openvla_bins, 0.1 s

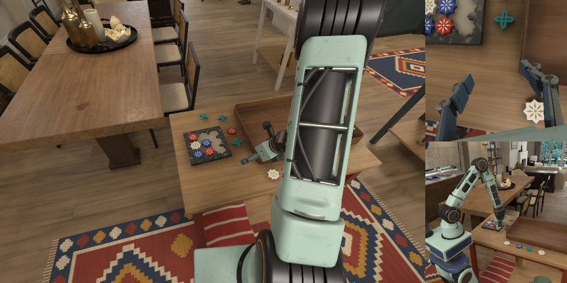R 170 64 830, -28 28 92, 82 -42 38, 90. Base. Camera 762, 0 -65 -76

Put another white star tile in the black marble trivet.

144 135 125 127 133 133 166 128 128 128
